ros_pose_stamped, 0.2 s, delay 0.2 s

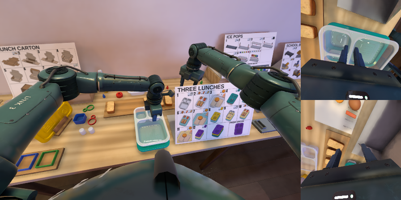R 636 -151 176, 0 0 -100, -67 -75 0, 62. L 464 25 105, -1 0 -100, -96 -28 1, 19. Base. Head 6 45. Camera 111 8 578, 71 7 -70, 10 -100 0
right_pose: {position: {x: 0.6357, y: -0.1509, z: 0.1763}, orientation: {x: 0.934, y: -0.357, z: 0.000, w: 0.001}}
right_gripper: {position: 0.0624}
left_pose: {position: {x: 0.4639, y: 0.0252, z: 0.1045}, orientation: {x: 0.801, y: -0.599, z: -0.005, w: 0.001}}
left_gripper: {position: 0.0186}
base: {forward: 0.0000, left: 0.0000, turn_left: 0.000}
head: {pan: 0.099, tilt: 0.779}

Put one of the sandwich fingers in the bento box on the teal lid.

right_pose: {position: {x: 0.6356, y: -0.1508, z: 0.1765}, orientation: {x: 0.934, y: -0.357, z: 0.000, w: 0.001}}
left_pose: {position: {x: 0.4905, y: 0.0952, z: 0.1345}, orientation: {x: 0.898, y: -0.440, z: -0.003, w: 0.001}}
left_gripper: {position: 0.0586}
base: {forward: 0.0001, left: -0.0001, turn_left: 0.000}
